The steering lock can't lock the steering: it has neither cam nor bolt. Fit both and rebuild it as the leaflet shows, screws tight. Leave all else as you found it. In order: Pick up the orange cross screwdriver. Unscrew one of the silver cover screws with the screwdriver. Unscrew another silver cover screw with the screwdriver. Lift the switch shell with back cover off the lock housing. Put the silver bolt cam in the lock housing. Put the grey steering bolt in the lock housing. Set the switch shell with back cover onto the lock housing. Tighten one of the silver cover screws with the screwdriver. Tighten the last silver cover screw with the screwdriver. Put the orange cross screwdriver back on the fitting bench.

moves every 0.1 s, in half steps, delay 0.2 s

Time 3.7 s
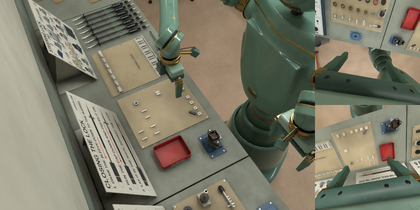C555 R501714417501600501544500410110e506654491 L581698343500600499455500589110e651624348

hold
hold
hold
hold
hold
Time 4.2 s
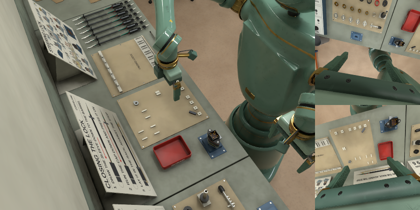C555 R500714415501600501546500411110e502654487 L581698342500600499454500589110e650624348

hold
hold
R500502520500508500460
R497508542500518500460
R494514575500532498460
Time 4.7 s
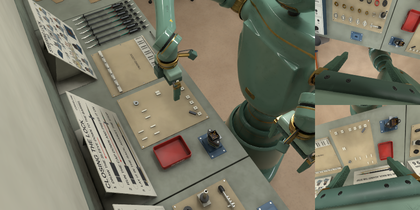C555 R500714415501600501545500411110e502654487 L581698342500600499454500589110e650624348

R492520601500546498480
R490524621500554498500
R491526629500556498500
R491526631502558498500
R489526631502558498500
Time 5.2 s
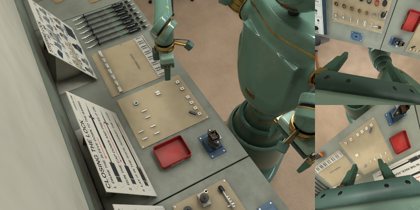C555 R497719440502600499509499400060e501657509 L581698342500600500454500589110e651624348

R489526629500558498500
R491526631500560498500
R491526631502560496500
R489528629502558496500
R488528627502556498500
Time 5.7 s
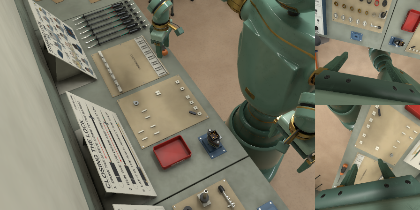C555 R494727475503600497455499410060e511668543 L581697342500600500454500589110e651624348

R488530627502556500500
R490538621502548500500
R489546613502540500500
R489552605502532500500e571556534
R492556597502526498500e560546525
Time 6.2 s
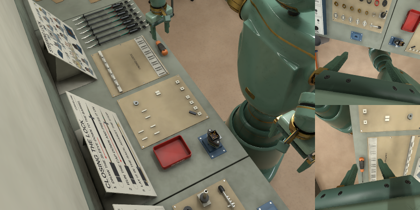C555 R491735508503600495419499442060e532685566 L581697342500600500454500589110e651624348

R493562585502518500500e552536518
R492564577502510500500
R493558565
R496550550502502500500
R496530528
